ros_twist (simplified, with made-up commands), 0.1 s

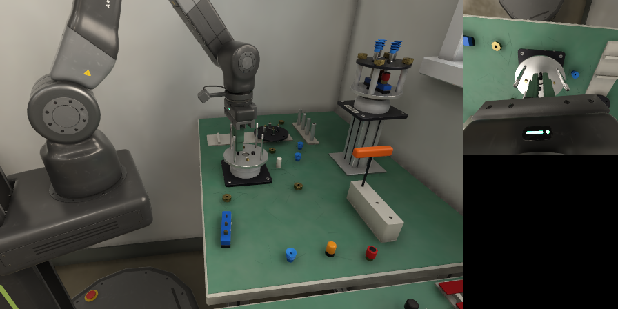R 431 -52 910, -1 0 -100, 20 98 0, 8. Base. Camera 119 -612 1259, 40 76 -51, 88 -47 -1

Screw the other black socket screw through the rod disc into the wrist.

twist: {linear: {x: 0.000, y: 0.000, z: 0.000}, angular: {x: 0.00, y: 0.00, z: 0.00}}
gripper: {position: 0.000}
cmd_vel: {linear: {x: 0.000, y: 0.000}, angular: {z: 0.00}}
